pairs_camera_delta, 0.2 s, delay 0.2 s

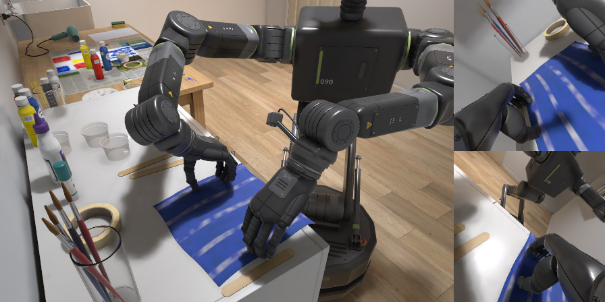R -42 62 716, 4 82 58, 80 -37 47, 51, tips 15 14 125, 21 80 126, 4 80 125, -12 80 122, -27 82 109. L 75 150 583, 4 82 58, 80 -37 47, 51, tips 15 -14 124, 21 -80 126, 4 -80 125, -12 -80 122, -28 -82 109. Camera 482, -4 -82 -58

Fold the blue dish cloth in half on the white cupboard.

R: position x=+1 y=+7 z=+6 rotation rx=-0.1 ry=+0.0 rz=+0.0 grip=+1 thumb thumb_x=+0 thumb_y=+0 thumb_z=+0 index index_x=+0 index_y=+0 index_z=+0 middle middle_x=+0 middle_y=+0 middle_z=+0 ring ring_x=+0 ring_y=+0 ring_z=+0 little little_x=+0 little_y=+0 little_z=+0 | L: position x=+0 y=+9 z=+8 rotation rx=+0.0 ry=+0.1 rz=+0.0 thumb thumb_x=+0 thumb_y=+0 thumb_z=+0 index index_x=+0 index_y=+0 index_z=+0 middle middle_x=+0 middle_y=+0 middle_z=+0 ring ring_x=+0 ring_y=+0 ring_z=+0
